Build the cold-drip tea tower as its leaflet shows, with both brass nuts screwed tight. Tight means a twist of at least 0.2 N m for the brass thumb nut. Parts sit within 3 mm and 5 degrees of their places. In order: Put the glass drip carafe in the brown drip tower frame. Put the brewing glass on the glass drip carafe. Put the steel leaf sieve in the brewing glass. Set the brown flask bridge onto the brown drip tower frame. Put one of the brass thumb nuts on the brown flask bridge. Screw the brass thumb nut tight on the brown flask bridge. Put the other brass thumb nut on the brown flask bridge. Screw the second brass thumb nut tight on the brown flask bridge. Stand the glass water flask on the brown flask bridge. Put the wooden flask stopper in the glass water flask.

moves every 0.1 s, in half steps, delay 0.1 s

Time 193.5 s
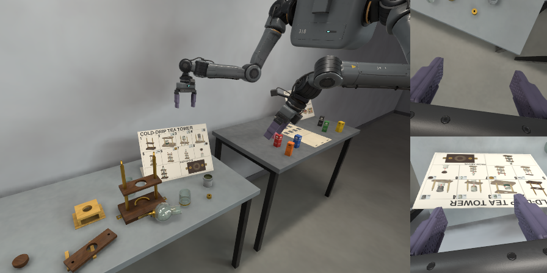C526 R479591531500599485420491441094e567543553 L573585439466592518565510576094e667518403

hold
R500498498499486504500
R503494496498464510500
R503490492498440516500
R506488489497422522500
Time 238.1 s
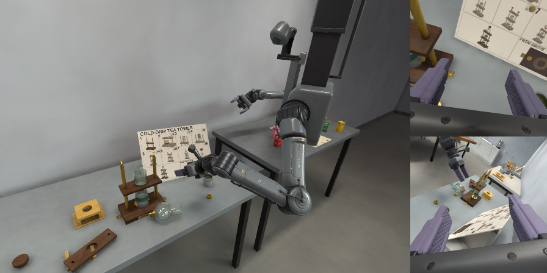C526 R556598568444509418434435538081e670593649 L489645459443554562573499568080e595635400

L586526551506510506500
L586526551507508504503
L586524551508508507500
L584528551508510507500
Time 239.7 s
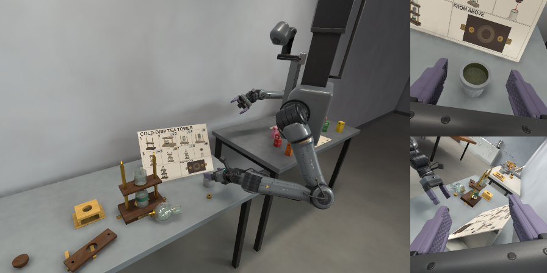C526 R556598568444509418434435538081e670593649 L518668486447544572581500559083e627646424

L480538530
L485528521500498500460
L491518511500498500460
L495508504500500500460e496506511
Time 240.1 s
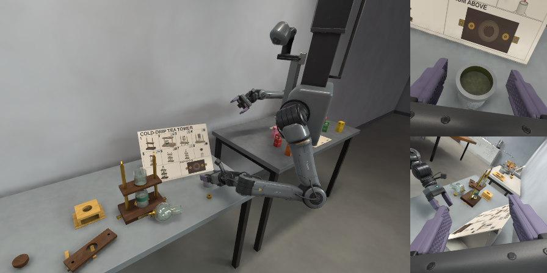C526 R556598568444509418434435538081e670593649 L514674491446544572580500560083e625649428

L499504502
L499502502500500500460
L500500500500500500460
L500498500500500500490
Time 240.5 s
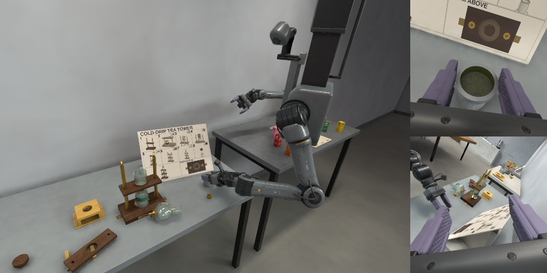C526 R556598568444509418434435538081e670593649 L514675491447544572580500559057e624650430

L500498500500500500490
L500500500500500500490
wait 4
L500474500
L497446498
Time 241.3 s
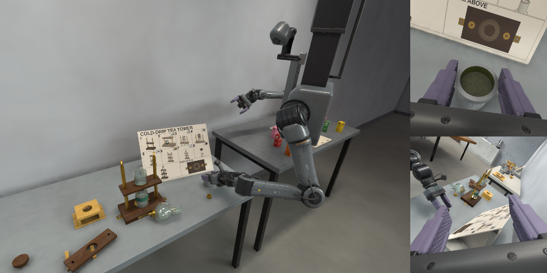C526 R556598568444509418434435538081e670593649 L514675491447544572580500559057e624650430

L485426486
L472418472500498500500e455496462
L455424455500496500500
L440436444500494500500
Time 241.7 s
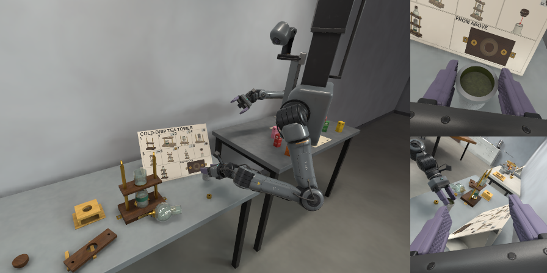C526 R556598568444509418434435538081e670593649 L511660488446544572580500560057e618649423

L434442438500494500500
L433442435500492500500
L435442437500492500500
L434444438500492500500e434476466
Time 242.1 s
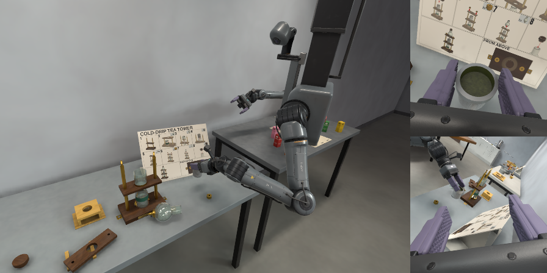C526 R556598568444509418434435538081e670593649 L495645473442544568576500565057e599643409

L434444438500494500500
L435444437500494500500
L433442435500492500500
L435442437500492500500e447448460
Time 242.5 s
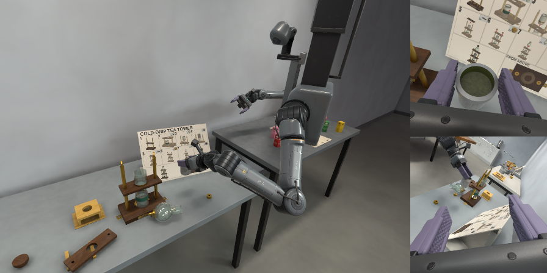C526 R556598568444509418434435538081e670593649 L481632459439544566573500568057e584635401

L434444438499492502500e453436454
L431446439499494502500
L427448443500492500500
L421450449500492500500
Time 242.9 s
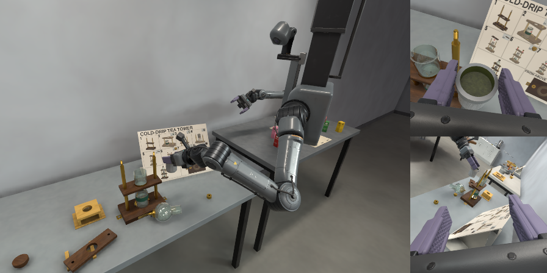C526 R556598568444509418434435538081e670593649 L465620445436544562569500572057e573622393

L412460465499492502500
L404476481499490502500
L406502505500490500500
L417528523502492501500
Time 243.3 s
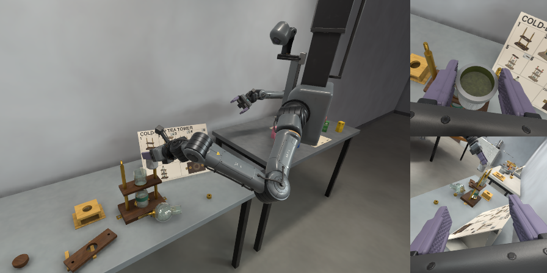C526 R556598568444509418434435538081e670593649 L445613439432544558565500576057e559609392

L447542522
L479546513
L495532504500498500500
L501512503
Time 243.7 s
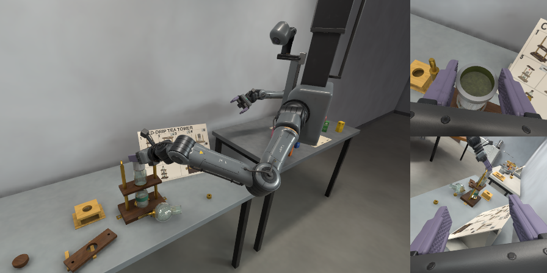C526 R556598568444509418434435538081e670593649 L435621442430544556563500578057e556608393

hold
hold
L500506500498500499500
L501512503
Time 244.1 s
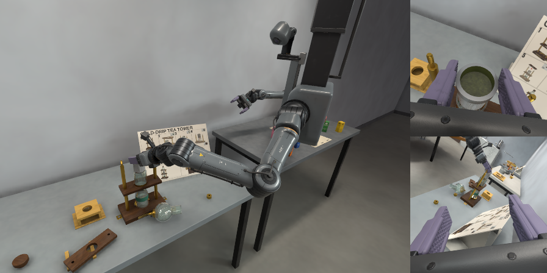C526 R556598568444509418434435538081e670593649 L435622442430544556562500578057e556608393

L499510502
L500508500
L500506500
L500506500
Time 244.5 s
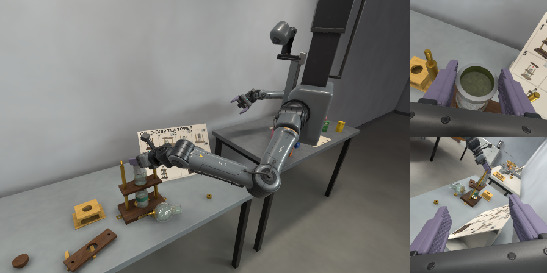C526 R556598568444509418434435538081e670593649 L435624443430544556562500578057e556609394

L500504500
hold
hold
L500514500
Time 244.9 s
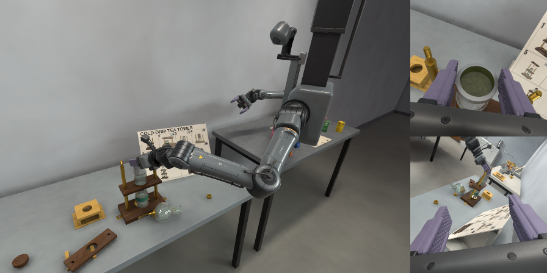C526 R556598568444509418434435538081e670593649 L435625443430544556562500578057e556609394

L500526500
L500530500
L500532500
L500532500
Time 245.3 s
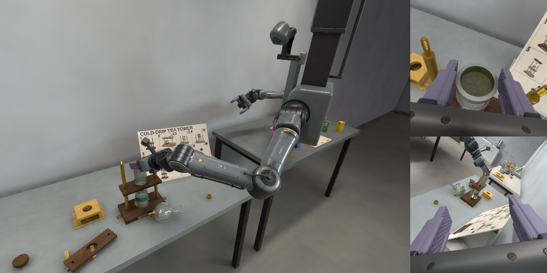C526 R556598568444509418434435538081e670593649 L435630443430544556562500578057e557612394

L501528498
L501520498
L500512500
L499504502
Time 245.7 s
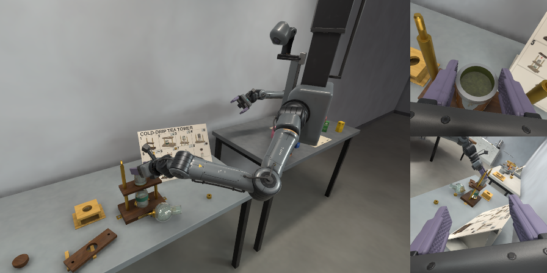C526 R556598568444509418434435538081e670593649 L435635443430544556562500578057e558613395

hold
hold
L502502501500500500515
hold
hold
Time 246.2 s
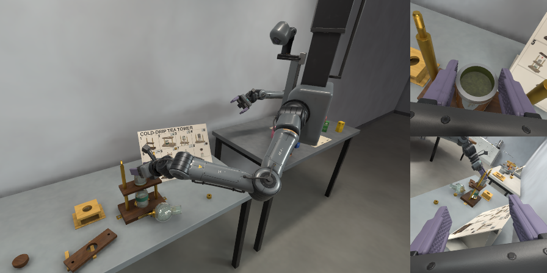C526 R556598568444509418434435538081e670593649 L435635443429544556562500578057e558613395

L500502500
hold
hold
hold
hold
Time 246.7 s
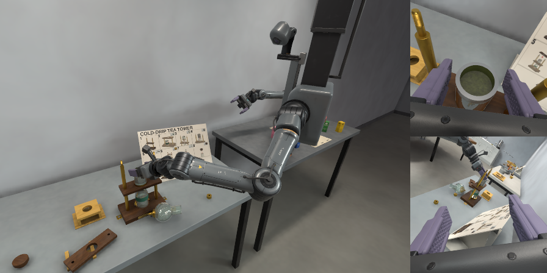C526 R556598568444509418434435538081e670593649 L435636443430544556562500578072e558613395

R513498498496492495500 L517484487e513504494
R528496496492486490500 L536468470e530504485
R542494495486480487500 L550460455499498497500e540502479
R552494491484476484500 L558458441499494495500e544502480
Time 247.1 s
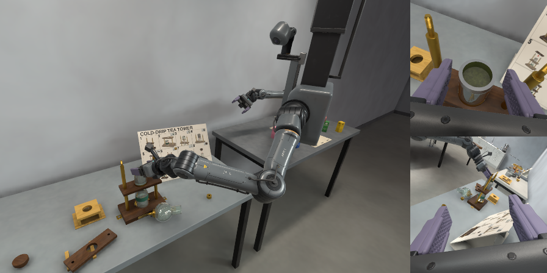C526 R562597567452507412427442535081e671592649 L442630437429544555561500579072e564614392

R553494492485474482500 L554468423498484492500
R553492492486472480500 L549482408498476487503
R555492493486472480500 L544494401497470485500
R555492493486472480500 L542498397497466485504
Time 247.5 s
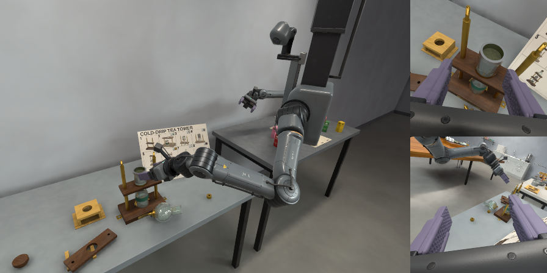C526 R572595566469503405414455526081e673591649 L452625420426550544550497587072e572615389

R555494493489470480500 L542498397497464485500
R554492495491470481500 L542498397497464485500
R554492495491470481500 L542498397498464487500
R554492495492470479500 L543498395499464490503e540484484
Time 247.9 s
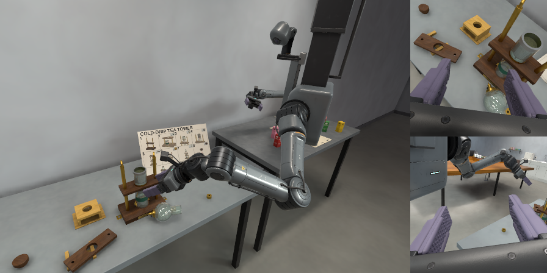C526 R585593564491498400405471509081e674591649 L462624398423559523525495597076e580615387

R554492495494470478500 L543498395499462490500e541480482
R554492495495470481500 L543496395498462492500
R553494496495470481500 L542496397497462494500
R550494497498472480500 L544498398497462494503
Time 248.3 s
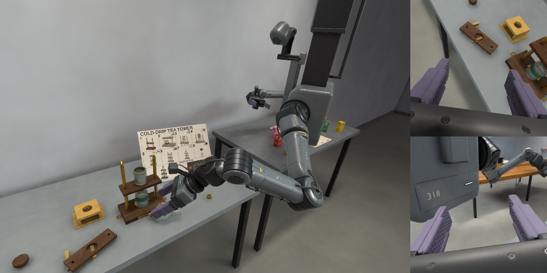C526 R598592563515492401402488486081e673591649 L472623371423564497493495600079e589613384

R541494496499476486500 L545498396499462495500
R530494497499482490500 L545496396498462496500
R514498499 L545496396497462498500
L546496397496462500500
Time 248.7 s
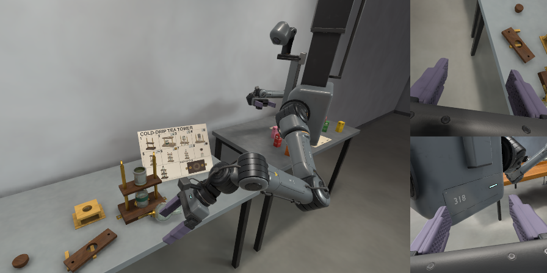C526 R605591563527490404404496473081e672591649 L482622348429566475464497593082e594611383

R502500501 L546496397496462500500
L546494397495462501504
L545492399495464504500
L545494404495466504500
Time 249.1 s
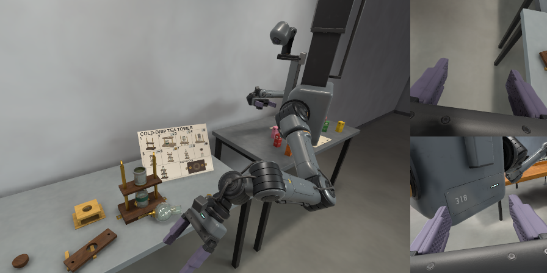C526 R605591563527490404404496473081e672591649 L491621328437564456442499582082e597610382

L537496422495470504500
L525498445496478502500
L512498472
L502500492497496501500
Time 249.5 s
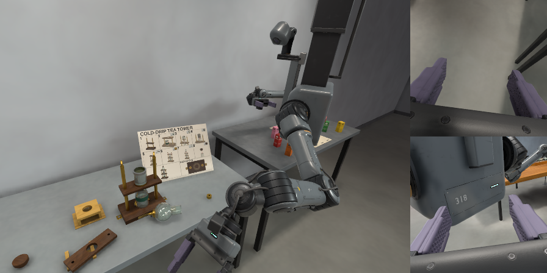C526 R605591563527490404404496473081e672591649 L499620313445562444428499569086e599609382

L500500500
hold
hold
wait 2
B500500498
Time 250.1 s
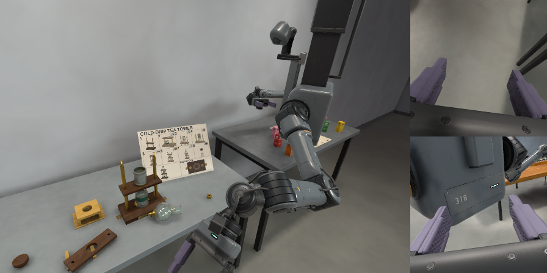C526 R605591563527490404404496473081e672591649 L499620313446561442427500569086e599609382

B500500489
B500500473
B500500456
B500500445
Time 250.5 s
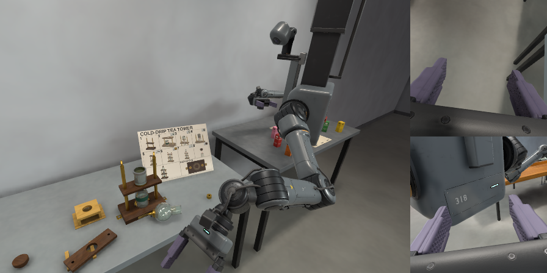C526 R608591564522490403402496479081e683591646 L488620321442561446431500573086e589609385

B500500444
B500500451
B500500465
L501500498 B500500483
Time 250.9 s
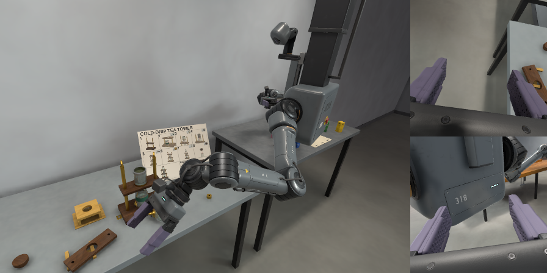C526 R618591569506490401400496495081e703591637 L460620347435561455444500583086e572609394

B505499497
B516497502
B530495501
B542493500
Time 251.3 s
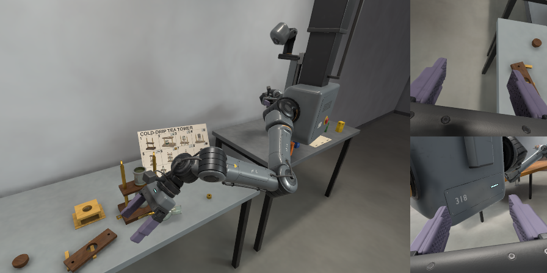C526 R617591571504490401400497496081e700591642 L456620352434561456445500583086e567609399

B551491499
B556490499
B558489500
B557490500
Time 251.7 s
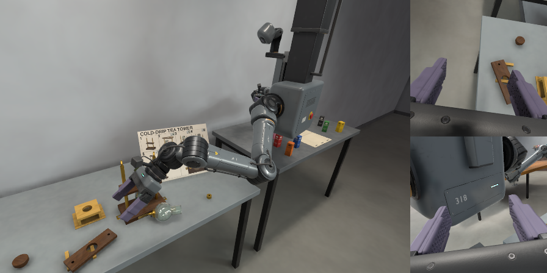C526 R602591591504490401400496496081e685591662 L440620373434561457445500584086e552609419

B554490500
B547492500
R501500498 B537493500
B525495500
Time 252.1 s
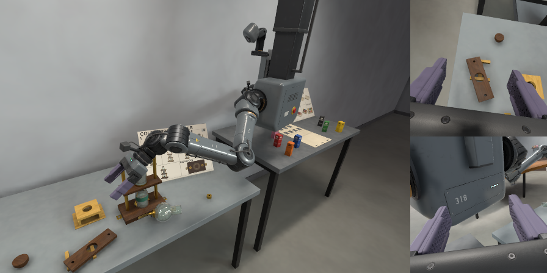C526 R588591610504490401400496496081e672591679 L426620392434561457445500584086e539609437

B512498500
hold
hold
hold
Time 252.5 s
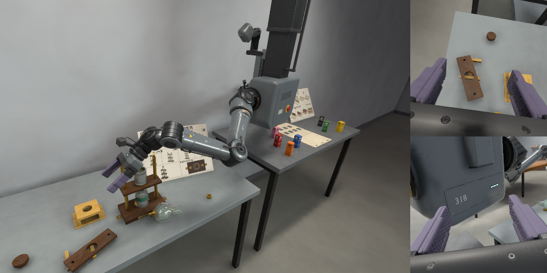C526 R585591614504490401400496496081e670591682 L424620395434561456445500584086e537609439

hold
hold
hold
hold
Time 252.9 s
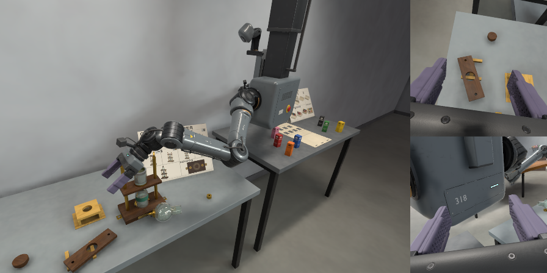C526 R585591614504490401400496496081e670591682 L424620395434561457445500584086e537609439

R500502500 L500502500
R500510500e500510500 L500510500e500510500
R500524500e500526500 L500524500e500524500
R500538500e500536500 L500538500e500536500
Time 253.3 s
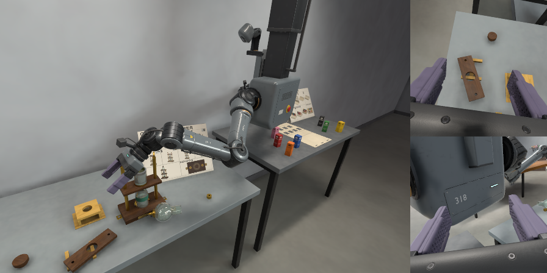C526 R585592614504490401400496496081e670594682 L424622395434561457445500584086e537612439

R500548500e498540501 L500548500e502544501
R500550500e498542501 L500550500e504544501
R500542500e500540500 L500542500e502540501
R500538500e500538500 L500538500e500538500
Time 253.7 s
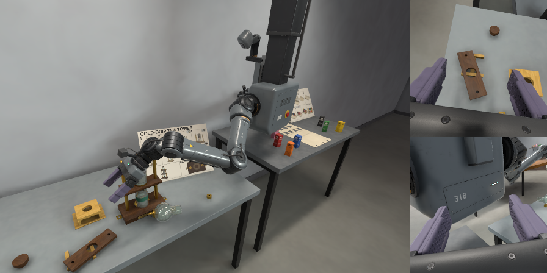C526 R585603614504490401400496496081e670603682 L424632395434561457445500584086e538621439

R500538500e500538500 L500536500e500538500
R500536500e500538500 L500536500e500538500
R500536500e500538500 L500538500e500538500
R500538500e500538500 L500540500e500538500
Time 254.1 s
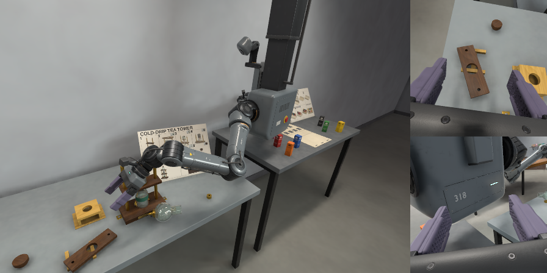C526 R585610614504490401400496496081e670609682 L424640395434561457445500584086e538628439

R500538500e500538500 L500538500e500538500
R500532500e502538501 L500532500e498536499
R500522500e504534499 L500520500e494530498
hold
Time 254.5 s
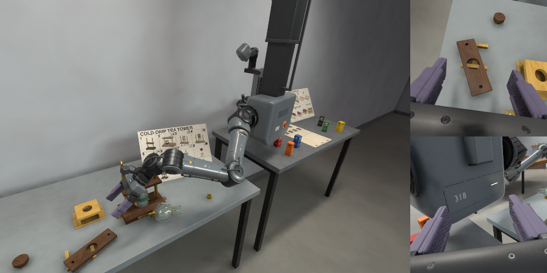C526 R585618614504490401400496496081e670618682 L424648395434561457445500584086e538636439

L500500500
hold
hold
hold
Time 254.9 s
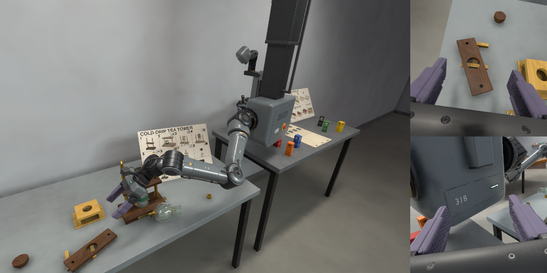C526 R585619614504490401400496496081e670620682 L424649395434561457445500584086e537638439

R500504500 L500504500
R500514500e500514500 L500514500e500514500
R500530500e500532500 L500530500e500530500
R500542500e500542500 L500542500e500542500
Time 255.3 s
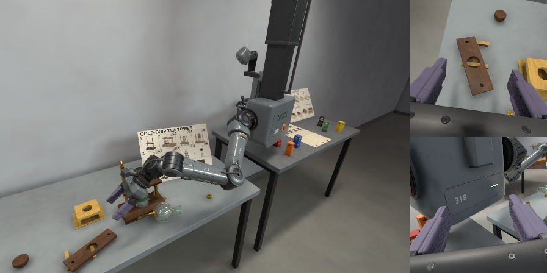C526 R585622614504490401400496496081e670621682 L424651395434561457445500584086e538639439

R500548500e500544500 L500548500e502546501
R500548500e500546500 L500548500e502546501
R500540500e500544500 L500540500e498542499
R500526500e502534499 L500526500e498532501
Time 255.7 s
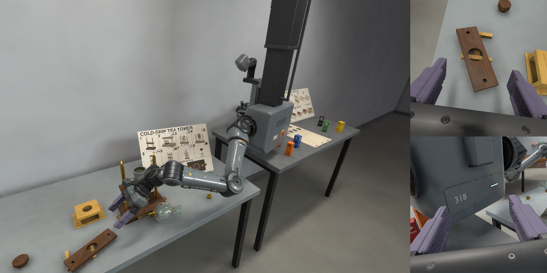C526 R585632614504490401400496496081e670631682 L424662395434561457445500584086e538649439

R500510500
hold
hold
R500502500
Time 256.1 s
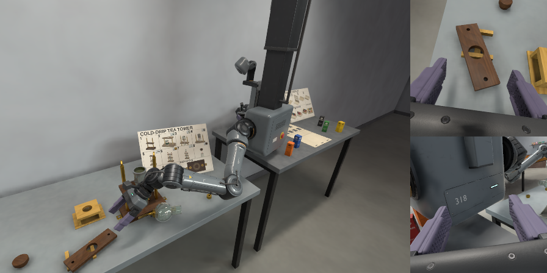C526 R585634614504490401400496496081e670635682 L424663395434561457445500584086e537653439

L500502500
L498508501
L493526504
L485548508
L476568511
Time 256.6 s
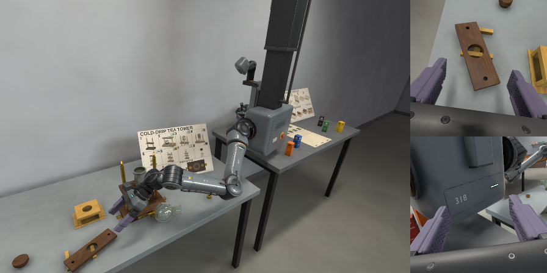C526 R585634614504490401400496496081e670635682 L422668396434561457445500584086e538654440

L470578508
L470572497500500500500
L476554489
L494530486
